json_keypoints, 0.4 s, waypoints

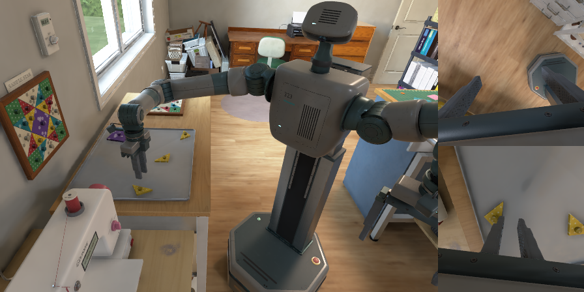R 581 -377 908, -2 0 -100, -87 -49 1, 28. L 440 435 1118, 0 0 -100, 0 -100 0, 128. Base. Camera 954 390 1594, -60 -57 -56, -71 70 5
{"right": {"points": [583.4, -377.1, 1027.5, 602.5, -364.9, 907.2, 560.2, -388.6, 907.9]}, "left": {"points": [440.5, 434.7, 1238.0, 440.4, 360.7, 1118.0, 440.3, 508.7, 1118.0]}, "base": [0.0, 0.0, 0.000]}

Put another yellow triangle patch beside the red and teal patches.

{"right": {"points": [612.0, -348.3, 1009.2, 631.1, -334.1, 889.1, 591.1, -361.5, 889.3]}, "left": {"points": [440.5, 434.9, 1238.0, 440.2, 360.8, 1118.1, 440.1, 508.8, 1117.9]}, "base": [0.0, 0.1, 0.001]}
